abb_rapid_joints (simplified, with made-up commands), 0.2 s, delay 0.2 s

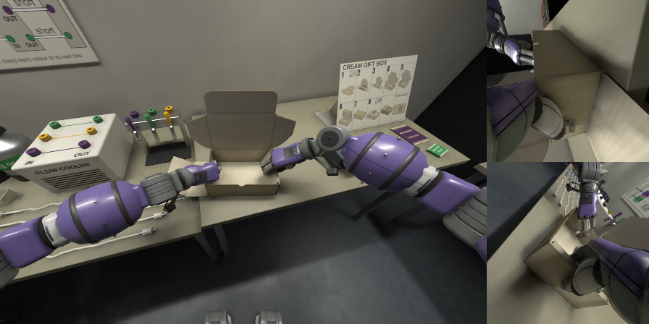R joints 74 47 -63 93 91 -52 -67, 515 -122 49, 27 6 -96, -3 100 6, 24, tips 17 46 123, 25 86 125, 8 84 125, -11 43 56. L joints 57 52 -65 108 11 -19 -25, 536 120 42, 85 5 -53, -5 100 1, 0, tips 13 -39 124, 24 -50 124, 7 -50 125, -10 -43 56. Torso joints 441. Base. Head 0 50. Camera 159 -1 520, 64 0 -76, 0 -100 0
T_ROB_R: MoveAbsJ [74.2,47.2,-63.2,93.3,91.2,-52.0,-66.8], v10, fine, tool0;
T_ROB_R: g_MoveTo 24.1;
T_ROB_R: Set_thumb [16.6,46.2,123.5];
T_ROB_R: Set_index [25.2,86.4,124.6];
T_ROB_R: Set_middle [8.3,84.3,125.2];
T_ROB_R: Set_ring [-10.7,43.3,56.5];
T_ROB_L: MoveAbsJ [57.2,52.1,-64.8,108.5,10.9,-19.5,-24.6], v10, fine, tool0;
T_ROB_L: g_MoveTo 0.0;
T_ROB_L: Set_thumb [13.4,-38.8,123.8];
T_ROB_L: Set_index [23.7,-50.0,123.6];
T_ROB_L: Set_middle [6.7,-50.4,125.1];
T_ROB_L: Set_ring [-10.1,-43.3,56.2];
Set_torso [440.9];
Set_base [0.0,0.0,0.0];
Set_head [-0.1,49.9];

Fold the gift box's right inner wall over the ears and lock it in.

T_ROB_R: MoveAbsJ [74.0,46.8,-63.4,92.8,91.5,-52.1,-66.9], v20, fine, tool0;
T_ROB_R: g_MoveTo 15.0;
T_ROB_R: Set_thumb [16.7,62.2,116.3];
T_ROB_R: Set_index [25.8,90.5,123.5];
T_ROB_R: Set_middle [9.3,91.6,124.0];
T_ROB_R: Set_ring [-10.6,42.8,56.0];
T_ROB_L: MoveAbsJ [56.8,51.8,-64.6,108.1,10.4,-19.1,-24.6], v20, fine, tool0;
T_ROB_L: g_MoveTo 0.3;
T_ROB_L: Set_thumb [20.8,-78.3,100.7];
T_ROB_L: Set_index [18.9,-34.6,115.3];
T_ROB_L: Set_middle [3.7,-31.2,112.7];
T_ROB_L: Set_ring [-10.0,-42.5,56.7];
Set_base [0.0,0.1,0.0];
Set_head [0.1,49.9];
